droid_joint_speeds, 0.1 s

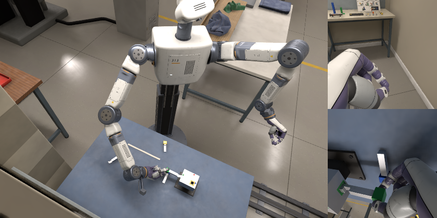R joints 44 33 -69 55 119 -68 75, 524 -114 67, -21 98 -2, 0 -2 -100, 8, tips 15 30 124, 15 62 125, 6 45 63, -10 42 57, -20 38 53. L joints -51 147 -22 121 164 60 45, 510 467 256, 63 -21 -75, -51 -84 -19, 0, tips 14 -41 121, 18 -49 121, 6 -45 63, -10 -42 56, -22 -38 54. Torso joints 910. Base. Camera 906 -263 1224, -57 14 -81, 15 99 6

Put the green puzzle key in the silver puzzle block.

[0.04, -0.11, -0.01, -0.10, -0.02, 0.00, 0.02, 1.00, 0.000, 0.000, 0.000, 0.000, 0.000, 0.000, 0.000, 0.000, 0.000, 0.000, 0.000, 0.000, 0.000, 0.000, 0.000, 0.00, 0.00, 0.00, -0.01, 0.00, -0.01, 0.00, 1.00, 0.000, 0.000, 0.000, 0.000, 0.000, 0.000, 0.000, 0.000, 0.000, 0.000, 0.000, 0.000, 0.000, 0.000, 0.000, 0.000, 0.000, 0.000, 0.00]
